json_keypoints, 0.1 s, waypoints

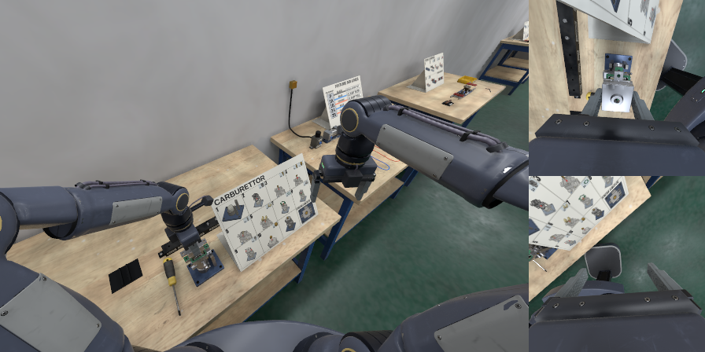R 391 -214 369, 0 0 -100, 0 -100 0, 110. L 379 199 181, 0 0 -100, -83 -56 0, 51. Base. Camera 55 -5 771, 72 -4 -69, -6 -100 0
{"right": {"points": [391.2, -214.1, 489.0, 391.2, -149.1, 369.0, 391.0, -279.1, 369.0]}, "left": {"points": [379.1, 199.2, 301.3, 350.0, 179.2, 181.3, 408.6, 218.5, 181.3]}, "base": [0.0, 0.0, 0.000]}

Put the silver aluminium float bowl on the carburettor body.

{"right": {"points": [391.4, -214.1, 488.9, 391.4, -149.0, 368.9, 391.3, -279.0, 368.9]}, "left": {"points": [379.1, 199.4, 299.9, 354.1, 182.2, 179.9, 404.5, 216.0, 179.9]}, "base": [0.0, 0.1, 0.000]}
